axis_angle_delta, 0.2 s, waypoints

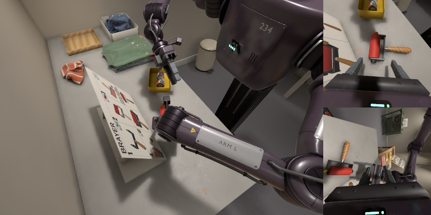R 334 -97 245, 1 87 -49, 0 49 87, 35. L 410 -25 87, -30 -48 -82, -85 53 -1, 84. Camera 604 258 669, -30 -50 -81, -87 49 1

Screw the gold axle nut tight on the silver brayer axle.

right position: 0.0 0.0 0.0
left position: 0.6 0.8 2.4; rotation: 0.37 0.86 -0.35 0.2
